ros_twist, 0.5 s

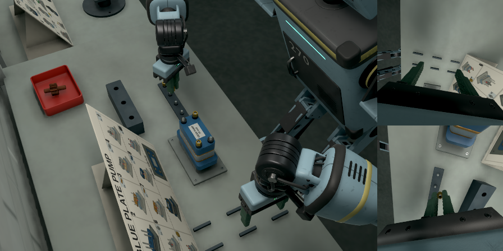R 464 -175 111, 0 0 -100, 89 46 0, 12. L 473 324 198, 0 0 -100, 100 1 0, 78. Base. Camera 775 598 992, -26 -55 -79, -90 44 -1

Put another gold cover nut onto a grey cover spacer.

right_twist: {linear: {x: 0.040, y: 0.175, z: 0.092}, angular: {x: -0.01, y: 0.01, z: 1.84}}
right_gripper: {position: 0.000}
left_twist: {linear: {x: 0.000, y: 0.000, z: 0.000}, angular: {x: 0.00, y: 0.00, z: 0.00}}
left_gripper: {position: 0.078}
cmd_vel: {linear: {x: 0.000, y: 0.000}, angular: {z: 0.000}}
